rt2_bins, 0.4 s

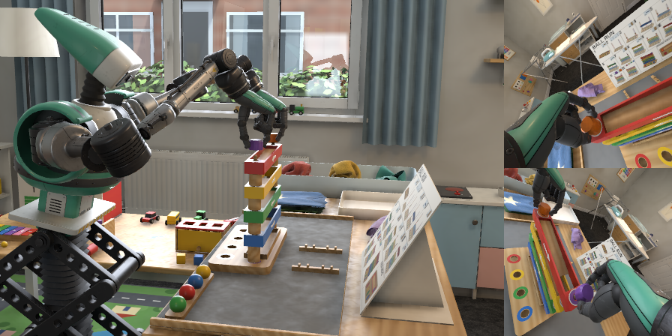R 525 -95 336, 0 0 -100, 82 57 0, 18, tips 15 23 124, 15 68 125, 7 45 63, -10 43 56, -22 42 51. L 535 183 316, 0 0 -100, -100 -9 0, 10, tips -1 -28 125, 31 -61 125, 7 -45 74, -10 -42 65, -21 -40 60. Base. Camera 731 -1541 549, -14 97 -19, 99 15 1

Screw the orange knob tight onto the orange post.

0 128 128 128 128 128 128 248 128 128 128 128 128 128 128 128 128 128 128 128 128 128 128 128 128 128 128 128 128 194 135 136 128 121 120 128 128 128 128 128 128 128 128 128 128 128 128 128
